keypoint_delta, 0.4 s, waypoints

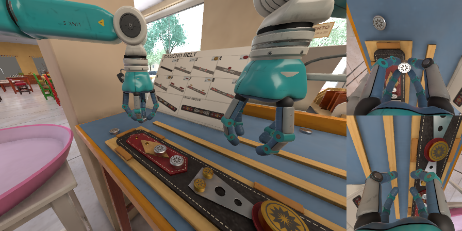R 137 117 176, 0 100 0, -100 0 -8, 40, tips 0 -27 123, 27 0 123, 0 27 123, -27 0 123. L -93 135 320, 0 100 0, -8 0 100, 26, tips 0 20 123, 19 0 123, 0 -19 123, -20 0 123. Base. Camera 1059, 0 38 92, 100 0 0

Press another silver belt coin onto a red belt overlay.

R500500500504501500495501500t500500501i500500500m500501500r500500500 L524505431501500484498499513t500498500i496500498m500505498r505500498 B500500500
